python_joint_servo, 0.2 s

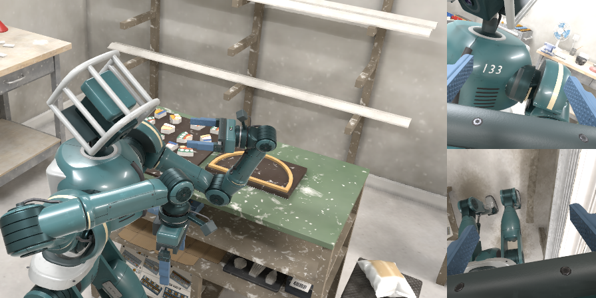R joints -9 128 37 118 -45 91 -135, 321 -265 1136, 0 0 -100, 0 -100 0, 110. L joints 61 5 -15 97 -14 108 -16, 255 132 1258, -98 -19 0, -19 98 8, 110. Torso joints 355. Base. Camera 560 -1143 1965, -14 86 -50, 97 21 8
right.servo_j([-0.162, 2.236, 0.654, 2.062, -0.794, 1.586, -2.362])
right.gripper.move(0.110)
left.servo_j([1.069, 0.088, -0.266, 1.699, -0.245, 1.884, -0.278])
left.gripper.move(0.110)
torso.move(0.355)
base.move(0.000, 0.000, 0.000)

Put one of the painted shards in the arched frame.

right.servo_j([-0.161, 2.238, 0.655, 2.060, -0.793, 1.587, -2.363])
left.servo_j([0.950, 0.069, -0.062, 1.741, 0.015, 1.891, -0.076])
